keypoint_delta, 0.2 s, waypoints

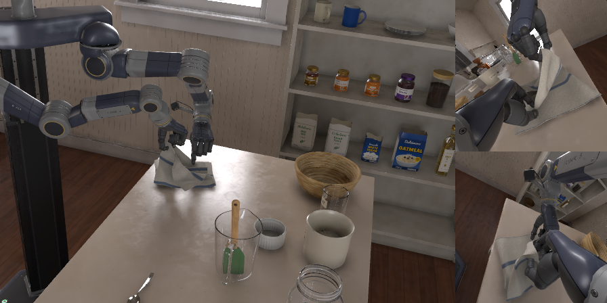R -133 811 1460, -5 100 -7, 63 9 77, 0, tips 18 38 106, 19 51 108, 6 45 62, -10 43 56, -22 42 51. L -53 878 1526, -10 94 -34, -14 32 93, 0, tips 15 -37 125, 16 -56 126, 6 -43 74, -10 -40 66, -21 -39 60. Camera 904, 4 48 88, 100 -7 0

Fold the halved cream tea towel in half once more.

R500500500497499497503500504t503523484i505479483m500500501r500500500l500500500 L500501501500499501500499501t500494500i500506500m500500500r500500500l501500499
